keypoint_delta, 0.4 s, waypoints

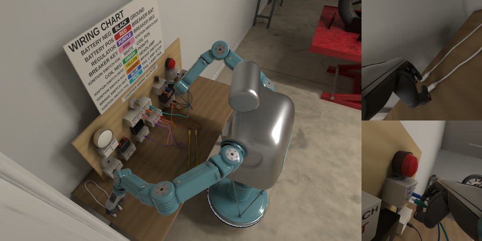R -63 899 1072, -26 79 55, 45 -41 79, 2, tips 19 34 106, 19 57 108, 7 45 65. L -393 1093 319, 4 100 -3, 61 0 79, 10, tips 18 -29 106, 18 -65 108, 6 -44 74. Base. Camera 1927, -5 78 62, 100 6 0

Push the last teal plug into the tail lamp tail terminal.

R491496504512507496507511489t501505498i500496498m500500498 L500500500497500496502500503t500500500i500500500m500500500
